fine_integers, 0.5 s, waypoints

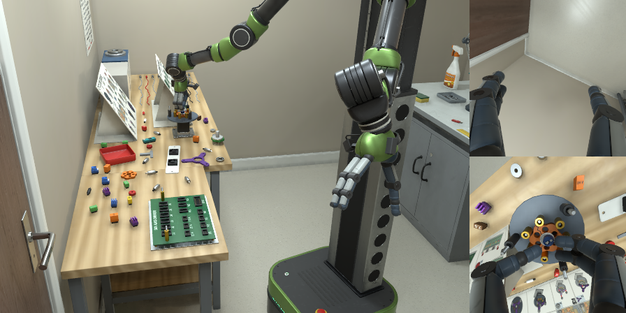R 437 -661 929, 0 0 -100, 65 76 0, 17, tips 0 -17 129, 12 18 130, -12 17 130. L 532 685 1184, 33 34 -88, -94 6 -33, 126, tips 0 75 145, 12 -74 147, -12 -74 147. Base. Camera 1101 1258 1654, -40 -81 -43, -90 44 1
43699,-66082,92875,10817,29474,-52,1699,0,-1679,12856,1152,1760,12998,-1151,1699,12989,53177,68527,118449,-18659,18694,113,12610,0,7519,14543,1152,-7409,14653,-1151,-7409,14653,0,0,0

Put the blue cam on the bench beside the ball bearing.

43537,-66212,91291,10831,29523,-154,1758,0,-1786,12927,1151,1665,13099,-1151,1706,13082,53170,68565,118430,-18658,18688,104,12610,0,7519,14543,1152,-7410,14652,-1152,-7410,14652,9,3,7
